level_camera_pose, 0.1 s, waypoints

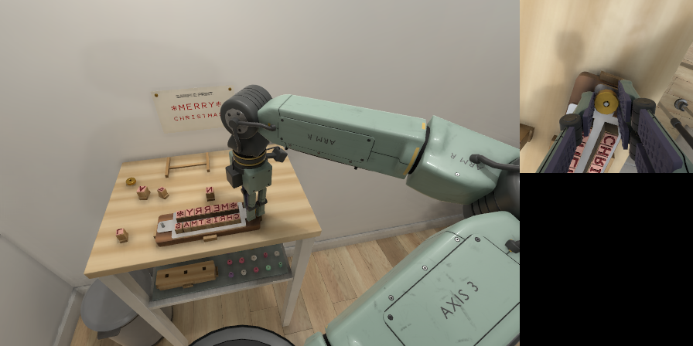R -19 432 347, 0 100 0, 53 0 -85, 24. Base. Camera 476, 0 68 73, 100 0 0
R495608337500600500553500415024 B500500500

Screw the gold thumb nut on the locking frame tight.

R495608337500600500553500415030 B500499501
